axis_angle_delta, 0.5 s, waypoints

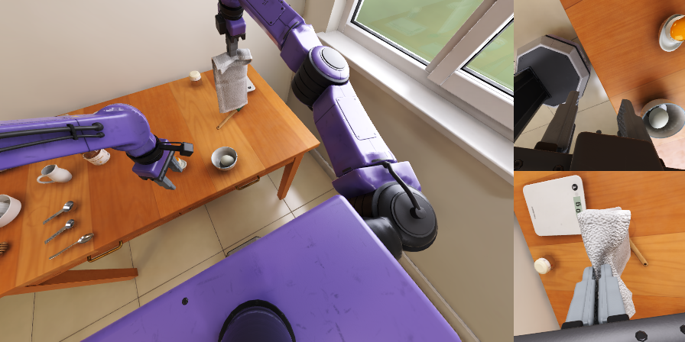R 735 -266 1061, 32 -1 -95, -95 0 -32, 7. L 418 80 942, 0 0 -100, 81 -58 0, 47. Camera 108 -31 1389, 42 -23 -88, -47 -88 0

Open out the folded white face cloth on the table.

right position: 0.0 0.0 0.0; rotation: -0.01 -1.00 -0.01 0.1; gripper: 0.5
left position: 0.0 0.0 0.0; rotation: -0.23 -0.85 0.47 0.1
